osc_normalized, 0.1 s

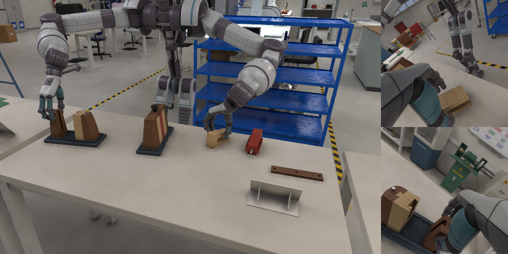R 781 -221 128, 1 0 -100, 98 18 1, 50, tips 22 22 153, 30 93 155, 6 92 154. L 551 487 54, 0 -1 -100, 42 91 -1, 68, tips 22 -14 153, 30 -103 155, 6 -102 155. Base. Camera 1639 749 627, -84 -31 -44, -35 94 1

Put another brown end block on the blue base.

[0.002, -0.003, 0.086, 0.000, 0.000, 0.000, 0.05, 0.000, -0.016, 0.002, 0.000, 0.023, 0.000, 0.000, 0.017, 0.000, 0.000, 0.001, -0.025, 0.000, 0.000, 0.000, 0.17, 0.000, -0.016, 0.000, 0.000, 0.022, 0.000, 0.000, 0.022, 0.000, 0.000, 0.000, 0.000]
